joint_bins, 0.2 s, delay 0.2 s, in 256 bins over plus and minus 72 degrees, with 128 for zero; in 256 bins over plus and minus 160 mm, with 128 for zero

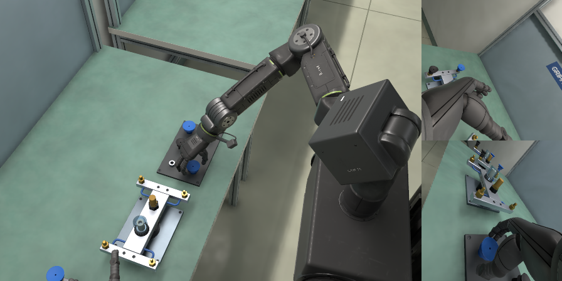R joints 91 76 -124 115 73 -23 3, 436 -276 857, 0 0 -100, 74 67 0, 54, tips 13 6 104, 20 72 105, 5 73 105, -8 34 56, -18 33 50. L joints 20 55 -15 142 27 -62 149, 501 179 1135, 63 -77 -6, -69 -60 41, 81, tips 13 10 103, 18 -89 104, 3 -89 105, -11 -90 102, -24 -88 86. Torso joints 738. Base. Camera 219 430 1942, 14 -59 -79, -97 -24 1

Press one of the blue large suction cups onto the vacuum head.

128 128 128 128 128 128 128 132 128 128 128 128 127 128 128 127 128 128 128 128 128 128 128 128 128 128 128 128 128 128 255 128 128 128 128 128 128 128 128 128 128 128 128 128 128 128 128 128 128 128
